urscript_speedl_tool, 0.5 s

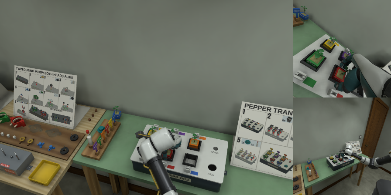R 43 884 717, 0 100 0, 34 0 94, 53, tips 15 13 125, 24 81 126, 7 81 126, -10 41 65, -21 39 59. Base. Camera 997, -3 63 78, 100 6 0

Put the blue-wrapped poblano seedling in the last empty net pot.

speedl(in_tool([0.017, -0.005, -0.113, -0.01, 0.00, -0.12]), a=5)
rq_move(117)
set_thumb([0.000, 0.003, -0.001])
set_index([0.000, 0.000, 0.000])
set_middle([0.000, -0.002, -0.001])
set_ring([0.000, -0.002, 0.001])
set_little([0.000, 0.000, 0.000])
set_base([0.000, 0.000, 0.000])
